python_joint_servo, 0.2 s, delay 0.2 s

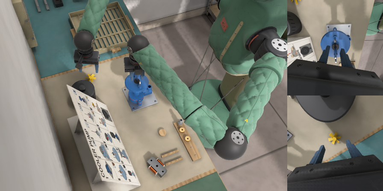R joints 114 23 -121 86 -66 72 -14, 871 -55 74, 0 0 -100, 92 -38 0, 68. L joints 97 42 -82 113 100 -99 -30, 689 126 174, 0 0 -100, -98 22 0, 34. Torso joints 556. Base. Camera 987 878 1306, -22 -49 -85, -94 34 5
right.servo_j([1.987, 0.395, -2.109, 1.502, -1.156, 1.252, -0.239])
right.gripper.move(0.068)
left.servo_j([1.697, 0.741, -1.433, 1.978, 1.737, -1.737, -0.532])
left.gripper.move(0.034)
torso.move(0.556)
base.move(0.000, 0.000, 0.000)

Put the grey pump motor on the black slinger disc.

right.servo_j([1.988, 0.394, -2.108, 1.501, -1.155, 1.254, -0.239])
left.servo_j([1.763, 0.760, -1.396, 1.941, 1.806, -1.802, -0.615])
left.gripper.move(0.074)
torso.move(0.554)
